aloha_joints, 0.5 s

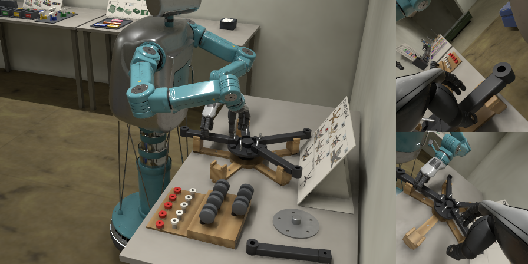R joints 76 72 -55 92 114 -82 -56, 474 -360 231, 0 1 -100, 27 96 0, 55, tips 16 12 124, 24 81 126, 6 82 125. L joints 80 4 -93 108 60 -55 15, 310 -149 100, 2 -1 -100, 2 100 -1, 55, tips 15 -12 125, 24 -82 126, 6 -82 126. Torso joints 264. Base. Camera 751 -1742 941, -26 85 -46, 95 30 2
[1.392, 0.074, -1.623, 1.880, 1.040, -0.966, 0.269, 0.57, 0.015, -0.012, 0.125, 0.024, -0.082, 0.126, 0.006, -0.082, 0.126, 1.333, 1.252, -0.968, 1.602, 1.994, -1.428, -0.972, 0.57, 0.016, 0.012, 0.124, 0.024, 0.081, 0.126, 0.006, 0.082, 0.125, 0.264, 0.000, 0.000, 0.000]

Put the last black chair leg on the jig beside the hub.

[1.508, 0.414, -1.521, 2.119, 1.254, -0.998, 0.172, 0.57, 0.015, -0.012, 0.125, 0.024, -0.081, 0.126, 0.006, -0.081, 0.126, 1.196, 1.300, -1.049, 1.316, 2.057, -1.315, -1.285, 0.60, 0.016, 0.010, 0.124, 0.024, 0.083, 0.126, 0.006, 0.083, 0.125, 0.264, 0.000, 0.000, 0.000]
